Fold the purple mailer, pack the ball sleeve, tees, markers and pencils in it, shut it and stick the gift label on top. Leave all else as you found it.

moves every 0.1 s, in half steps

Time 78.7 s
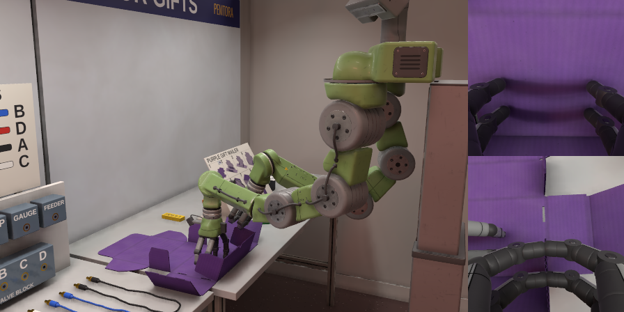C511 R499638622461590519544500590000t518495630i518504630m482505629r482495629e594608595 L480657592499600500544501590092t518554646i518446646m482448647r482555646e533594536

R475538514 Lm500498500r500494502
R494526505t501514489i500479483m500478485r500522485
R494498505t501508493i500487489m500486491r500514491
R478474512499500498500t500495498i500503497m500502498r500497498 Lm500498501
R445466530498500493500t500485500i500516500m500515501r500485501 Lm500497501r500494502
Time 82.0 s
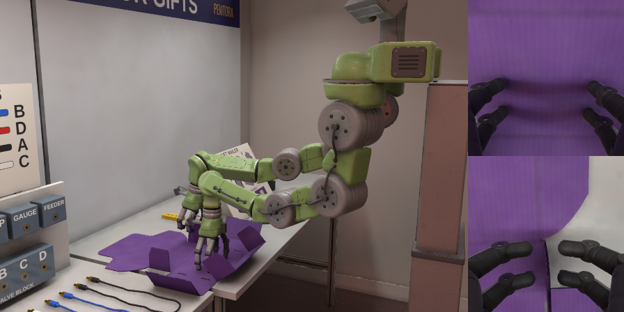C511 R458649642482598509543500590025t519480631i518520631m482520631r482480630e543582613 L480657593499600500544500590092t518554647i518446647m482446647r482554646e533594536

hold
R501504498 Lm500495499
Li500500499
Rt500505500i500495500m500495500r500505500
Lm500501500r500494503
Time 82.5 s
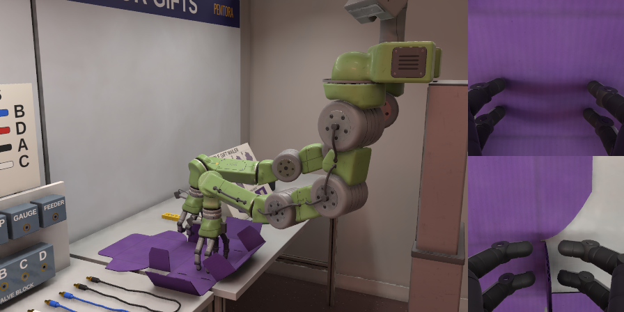C511 R458651642482598509543500590023t519480631i518520631m482519631r482481630e543583613 L480657592500600500544500590092t518554647i518446646m482442646r482554646e533595536

R500500500i500495500m500495500 Lm500503501
Rt500503500i500495500m500495500r500505500 Li500500501m500504501
Rt500503500i500495500m500495500r500505500 Lm500505501
Rt500503500i500495500m500495500
Rt500504500i500495500m500495500r500505500 Lm500505501r500493502
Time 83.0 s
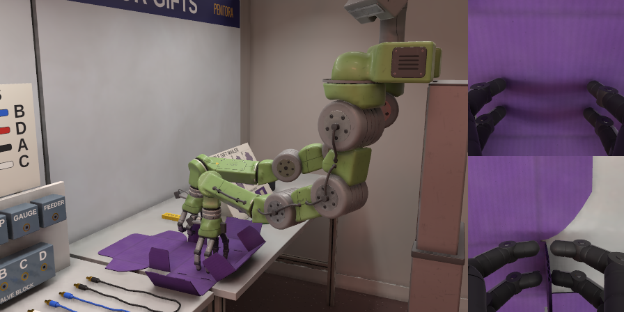C511 R458651642482598509543500590009t519487631i518512631m482511631r482488630e543583613 L480657592500600501544499590092t518554647i518447646m482443646r482555647e533595536

Rt500504500i500495500m500495500r500505500 Li500499501m500505501
Rt500504500i500495500m500495500r500505500 Lm500506501r500492502
Rt500504500i500495500m500495500r500505500
Rt500504500m500500499r500499500 Lm500506501
Rt500505500r500499500
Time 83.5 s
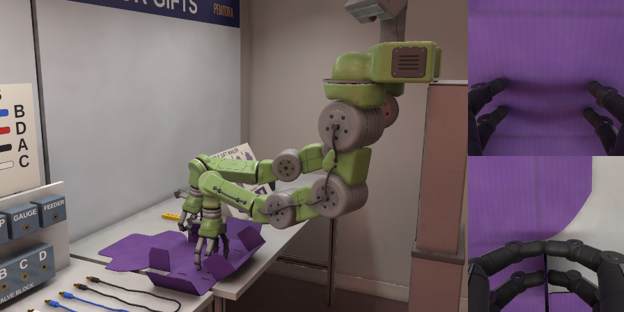C511 R458651642482598509543500590000t519492631i518506631m482508632r482492631e543583613 L480657592499600500544500590092t518554647i518447647m482445647r482555647e533595536

Rt500501498i500497497m500495497r500504497 Li500499500
Lr500492502
R502498499499498502500t500501498i500495497m500493498r500506498 Li500498500m500506501
R510492495503498505500
R519484491505500510500 Lr500491501
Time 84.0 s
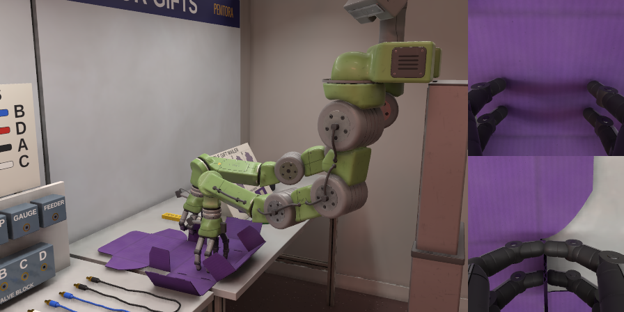C511 R459650641480597510543500590000t519492630i518505630m482507632r482492631e545585612 L480657592500600500544500590092t518554647i518446647m482445647r482555647e533594536

R524478488506500514500 L507530492495500503500
R529478486509500517500
R532478482511500520500 Lm500507501
R535482481511500520500t500504498i500494497m500491494r500510494 L507528490r500491502
R537486480509500519500t500509494i500486491m500483488r500518487
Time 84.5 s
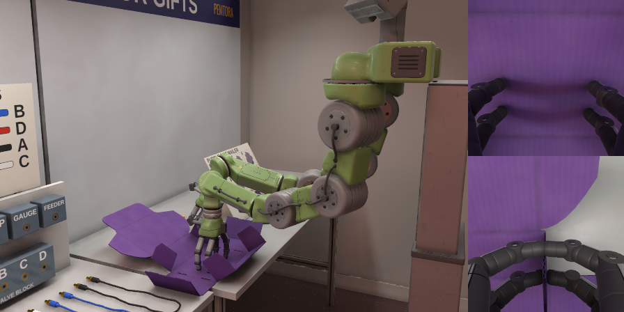C511 R466644639463591518543500590000t519494630i518504630m482506632r482491633e562598606 L481657592499600500544500590092t518554647i518446647m482445647r482555646e533595536

R539492480509500519500t500514490i500479484m500477481r500525480
R542496479509500517500 Lm500508500
R544500478508500515500
R545504476505500512500
R543512475503500509500m500477480 Lm500506501r500491503
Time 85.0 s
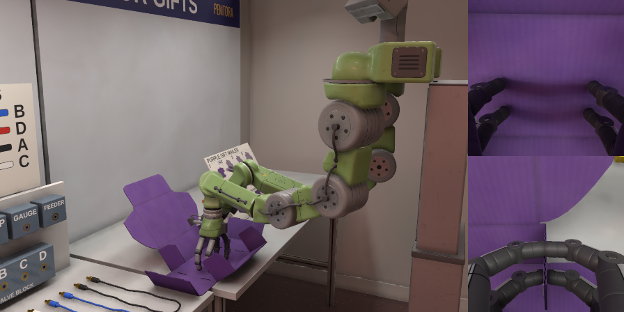C511 R476641634446580525543500590000t519494629i518504629m482506633r482492633e580608599 L481657592499600500545500589092t518554647i518446646m482448646r482554646e534595536

R542522477504500507500 Lm500504501
R540530478503500505500
R537538482500500500500t500513492 Li500498500m500503501
R527540485499500498500i500479486 Lr500490502
R517536491i500479487 Lm500502501
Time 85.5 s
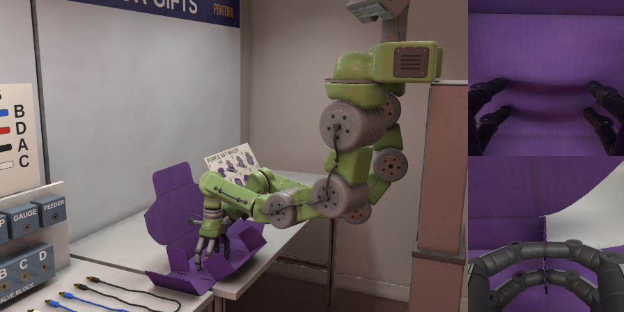C511 R483643631439574529543500590000t519494627i518505627m482506633r482493633e593612595 L481657592499600500545500589093t518554647i518445647m482449646r482555647e533595536

Lm500501501
Rt500512494 Li500501500
Lm500500501
hold
Lm500499501
R505534497 Lr500490502
R507540496 Lm500498501
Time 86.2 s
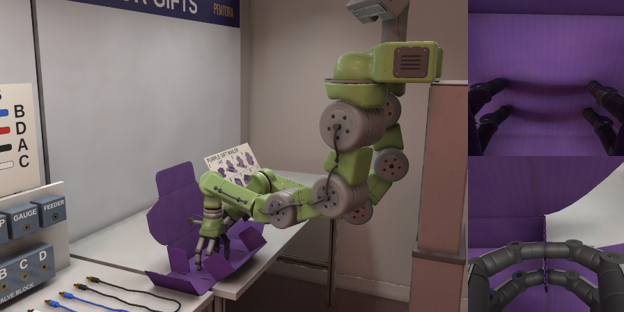C511 R484643630439574529543500590000t519494627i518505627m482506633r482493633e594612595 L481657592499600500545500589093t518554647i518446647m482448647r482554647e533594536

R507544496
Lm500497501
Ri500479489
Lm500497501
R502540499 Lm500496501r500490502
R503538497t500510497i500482492m500479482r500521483 L502522492t500505500i500495500m500490500r500495502
R505536497497500491500t500509498i500484494m500481485r500519485 L502510492m500489500r500496502
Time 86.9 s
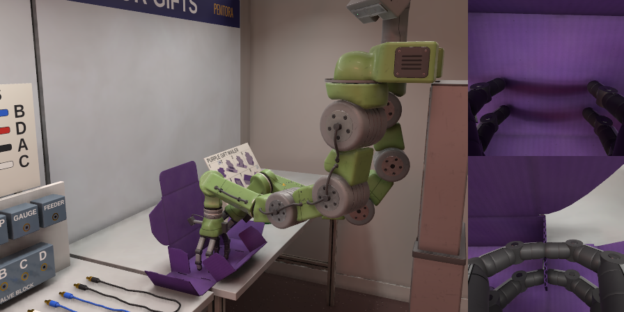C511 R484644630439573529543500590000t519494626i518505626m482506633r482493633e595613595 L481656592499600500545501590093t518554647i518445647m482448647r482554647e533594536

R505532497496500493500t500508499i500486496m500483487r500517487 L502486494i500496500m500489499r500497502
R507530496498500493500t500507499i500487496m500484487r500516487 L501452496m500498499r500497502
R507528496t500506500i500488497m500485489r500515489 L504420493502500509500t500491500i500505500m500502499r500498499
Rm500486489r500514489 L515408477510500522500t500492500m500504500r500502498
Rm500487489 L530416455516502532500t500494500m500504500
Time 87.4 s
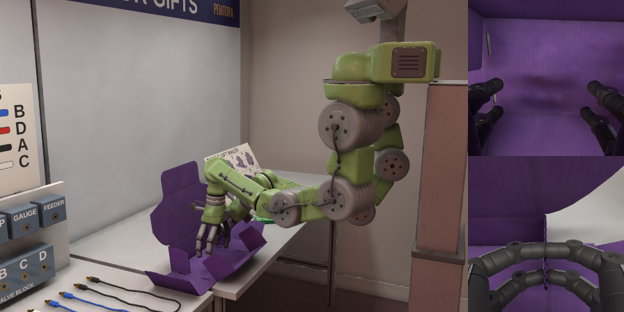C511 R484644630438573530543500590000t519494626i518505626m482506633r482492633e597613594 L482645590495600501544502590095t518555647i518443647m482440647r482551648e538593531

Rt500505500i500489498 L543428433520502537500i500505500m500505500r500499499
Rm500487490r500513490 L548446416522502540500i500505500r500497499
R504526499 L550462402522500540500i500505500m500505500r500496500
Ri500490498m500488490 L543484398519500535500t500498500i500505500m500505500r500495500
L521514402511500520500i500505500m500505500r500495500
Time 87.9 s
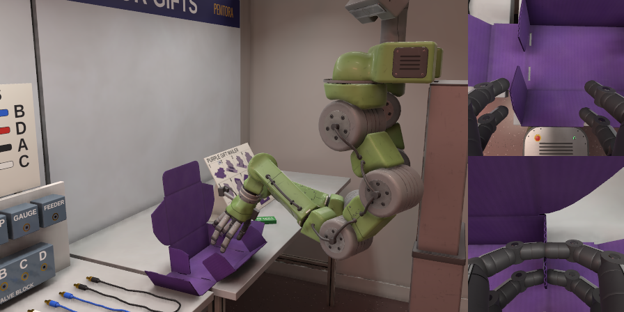C511 R485644630439573530543500590000t519494626i518505626m482506633r482492633e597613594 L494629567458588521545500589084t518551647i518451647m482447647r482549647e567602500

L502532423504500507500t500497500i500505500m500505500r500495500
L497524462t500497500i500505498m500505500r500495498
Lt500497500i500505496m500505500r500495496
L498502501t500497500i500506493m500505500r500494493
Lt500497500i500505493m500505498r500495493
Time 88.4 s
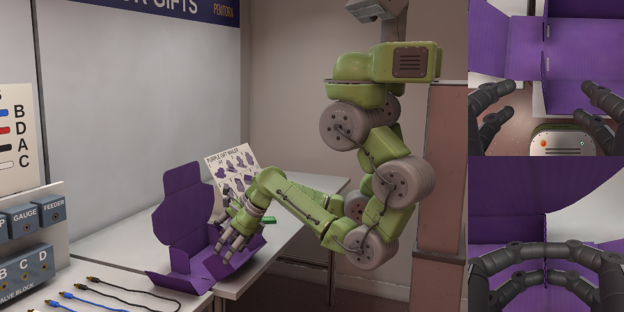C511 R485644630439573530543500590000t519494626i518505626m482506633r482492633e597613594 L494633557455586523545499589071t518547647i518460643m482454647r482540643e575602492

Lt500497499i500504493m500505496r500496493
Lt500496497i500504493m500506493r500496493
Rm500488491 Lt500495494i500504493m500505493r500496493
Lt500495493i500505494m500505493r500495494
Lt500495493i500505497m500504493r500495497
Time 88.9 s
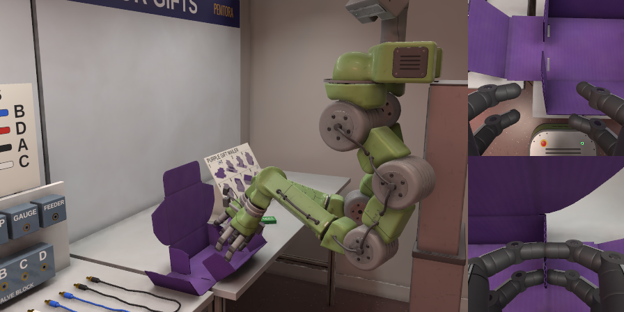C511 R485644630439573530543500590000t519494626i518505626m482506633r482492633e597613594 L494633557455586523545500589058t518541642i518467633m482462639r482534633e575602493

Lt500495494i500505499m500504494r500495499
Lt500496495i500505500m500504495r500495500
L498504501t500496495i500505500m500505497r500495500
L495504503t500496495i500505500m500505498r500495500
L493504504t500496497i500505500r500495500
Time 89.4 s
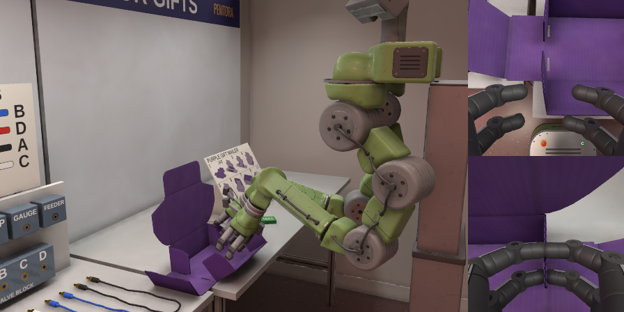C511 R485644630439573530543500590000t519494626i518505626m482506633r482492633e597613594 L494633557455586523545500589043t518533632i518474631m482470631r482526631e575603493

L494506505t500496499i500505500m500505500r500495500
L495506503t500496500i500505500m500505500r500495500
L495504503i500505500m500505500r500495500
L495504503t500494500i500505500m500505500r500495500
L494504505t500494500i500505500m500505500r500495500
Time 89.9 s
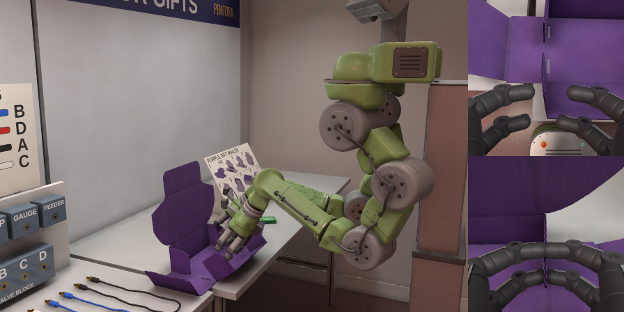C511 R485644630439573530543500590000t519494626i518505626m482506633r482492633e597613594 L493634558455587523545500589030t518527631i518482631m482476631r482518631e574603493

L494504505t500494500i500505500m500505500r500495500
L494504505t500495500i500505500m500505500r500495500
L495506503t500495500i500505500m500505500r500495500
L495506503t500495500i500505500m500505500r500495500
L493504502498498499500t500495500i500505500m500505500r500495500
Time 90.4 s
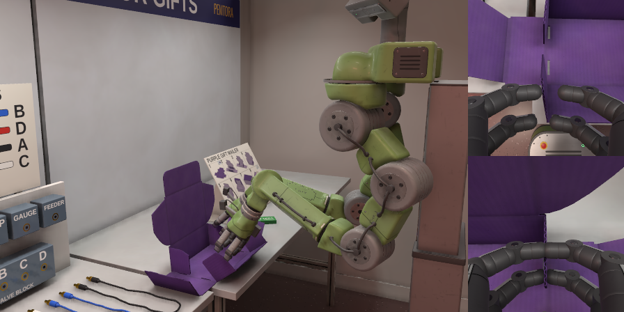C511 R485644630439573530543500590000t519494626i518505626m482506633r482492633e597613594 L492635558455586523545500589015t518519631i518488631m482483631r482512631e574603494

L493504502t500495500i500505500m500505500r500495500
L494504505t500495500i500505500m500505500r500495500
L494504505t500495500i500505500m500505500r500495500
L494504505t500495500i500503500m500505500
L495504503t500495500m500505500
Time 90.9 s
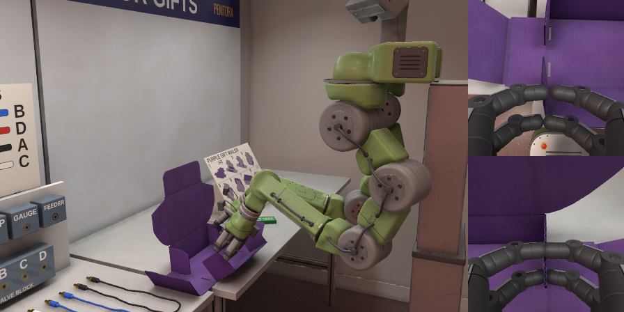C511 R485644630439573530543500590000t519494626i518505626m482506633r482492633e597613594 L491636559455587522544500590000t518511631i518495631m482490631r482505631e572604495

L495506503t500495500m500506500
L495506503t500495499m500505499
L495504503t500497497i500504497m500505497r500496497
L495504503i500505497r500495497
L494504505t500498498
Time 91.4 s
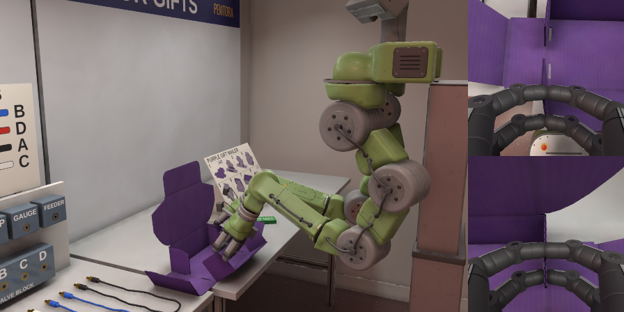C511 R485644630439573530543500590000t519494626i518505626m482506633r482492633e597613594 L490637559455587522544500590000t518507631i518495631m482493631r482505631e572604496

L494504505
L495504503
L486504506498500499500r500496497
L470500516497500495500t500498498i500503498
L460500522496500493500
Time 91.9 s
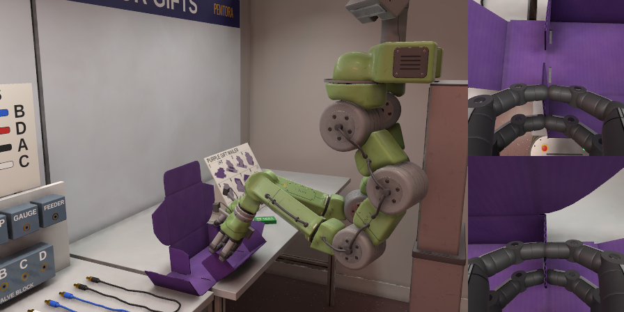C511 R485644629439573530543500590000t519494626i518505626m482506633r482492633e597613594 L486638561456587521544500590000t518508631i518495631m482493630r482505630e569604499

L458502523495500490500m500503498r500497498
L458508523492500485500
L456512522491500483500t500498499m500502499
L458516523491500483500t500499499r500498500
L458520521491500481500r500498500
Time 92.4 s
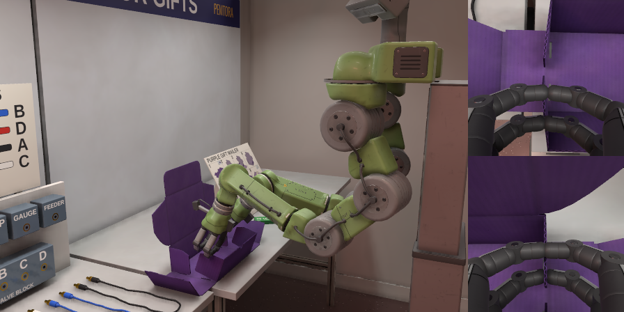C511 R485644629439573530543500590000t519494626i518505626m482506633r482492633e597613594 L477638565467593516544500590000t518508630i518495630m482493629r482505629e553602511

L461522520489500480500m500502500
L463524518489500482500i500502499
L468524518492500485500r500499500
L473522515495500490500
L481526509495500494500
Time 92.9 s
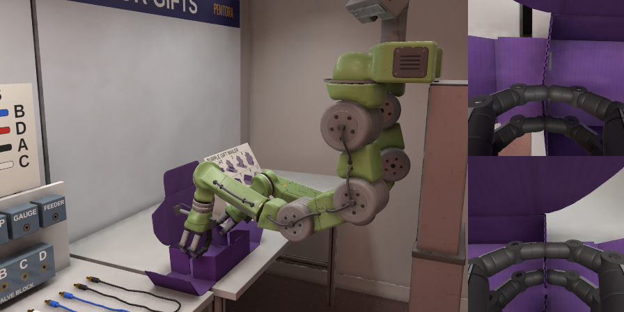C511 R485644630439573530543500590000t519494626i518505626m482506633r482492633e597613594 L467642570483598508544500590000t518508630i518495630m482493628r482505628e539596522

L488532505499500498500m500501501
L496530501
hold
L502526499
Lt500499499
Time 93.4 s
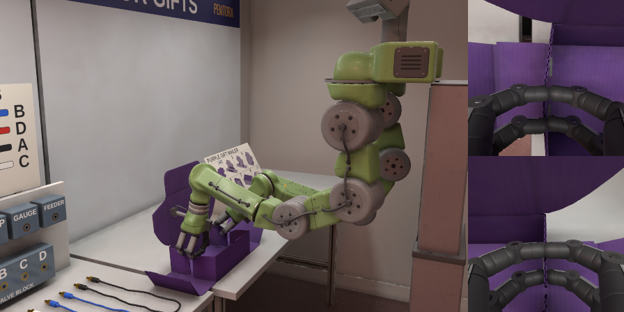C511 R485644629439573530543500590000t519494626i518505626m482506633r482492633e597613594 L465644571483598508544500590000t518508630i518496628m482495625r482507630e537596523

hold
Li500500501
R499516502t500503501i500493499m500491492r500510491
R498504501t500501502i500498502m500496495r500505494 Li500500501
R495496503497500495500t500492504i500508504m500507498r500495497
R493488504t500496503i500506503m500504498r500498498 Lm500500504r500496498
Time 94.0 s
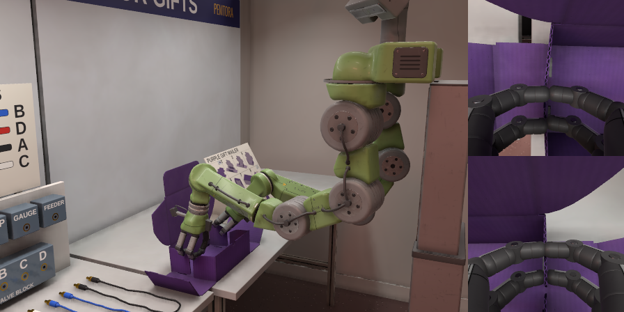C511 R485644630440574529543500590000t519493628i518506628m482508631r482491631e596613595 L465644571483598508544500590000t518509629i518496627m482495625r482507630e537597523

R493472504t500493503i500509503m500508499r500493499 Lt500499500
R499454504499500498500t500492501i500510501m500510500r500491500
R519450514493500488500m500508500 Lr500495498
R548456527487500473500
R572468540480502461500 Li500501502m500500504r500493498
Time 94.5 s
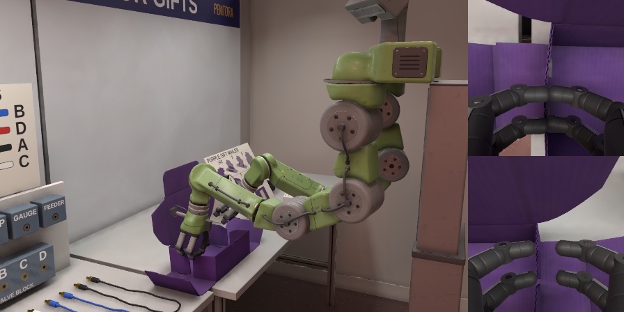C511 R490633633447581525543500590020t519482631i518518631m482518631r482482630e592609597 L465644571483598508544500590000t518509629i518496627m482495625r482508630e537597522

R584478548473502457500
R575494558463498462500
R562514566454494474500 Lm500501504
R551528574448492485500 Lt500499500
R546536576445490490500
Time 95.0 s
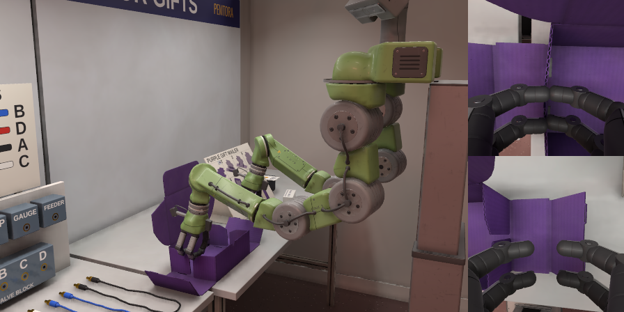C511 R508634648471596492541520589022t519481631i518519631m482519631r482481630e584601609 L465644571483598508544500590000t518509629i518496627m482495626r482507631e537596523

R540534570448492493500
R534530562454494495500
R524520540470496497500 Lr500493497
R510508515 Lt500499500i500499502r500495497
hold
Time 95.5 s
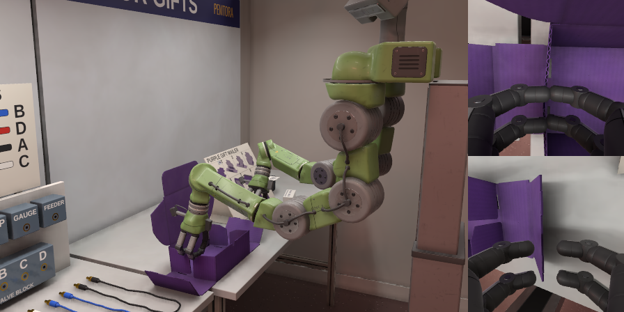C511 R516640660476588459538547580022t519481631i518519631m482519631r482481630e579593627 L465644572483598508544501590000t518509629i518497627m482495626r482507631e537596522

Lr500495497
R499500498500500500500 Li500499502
Lm500501503r500494497
R499506496
R494520484
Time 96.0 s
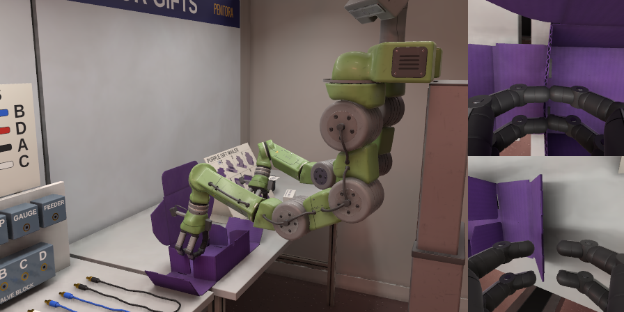C511 R516641660476588459538547580022t519481631i518519631m482519631r482481630e579594626 L465644572483598508544501590000t518509629i518496627m482495626r482507631e537596523

R487534473
R481544465
R480548461
R484546464 Lm500502503
R488536471t500505500i500496500m500496500r500504500
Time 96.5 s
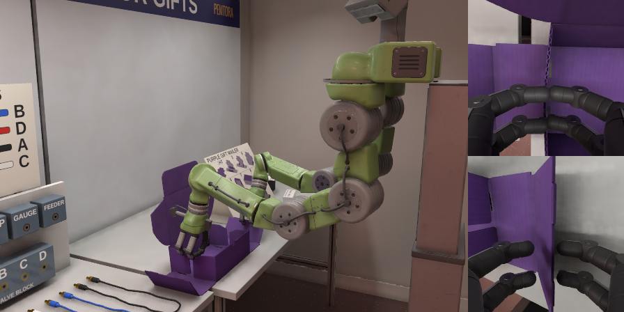C511 R512652651477588459538547580022t519481631i518519631m482519631r482481630e579599621 L465644571483598508544501590000t518509629i518496627m482495626r482507631e537596523

R492520483t500506500i500495500m500495500r500505500
Ri500495500m500495500 Lr500493497
Rt500503500i500495500m500495500r500505500
Rt500502500i500495500m500495500r500505500
Rt500503500i500495500m500495500r500505500
